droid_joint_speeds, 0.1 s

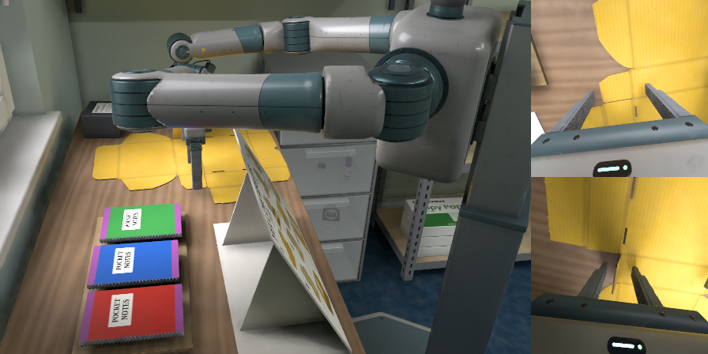R joints 79 17 -85 59 -101 86 3, 762 -139 806, 2 -2 -100, -63 78 -2, 54. L joints 87 24 -102 100 -97 73 -64, 599 58 810, 5 -6 -100, 63 -78 8, 112. Torso joints 658. Base. Camera -84 1063 1492, 37 -78 -50, -90 -44 3

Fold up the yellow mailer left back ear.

[-0.07, 0.00, -0.02, -0.01, -0.03, -0.07, 0.00, 0.58, -0.07, -0.10, -0.01, -0.19, 0.01, -0.02, -0.13, 0.12, 0.001, 0.000, 0.000, 0.00]
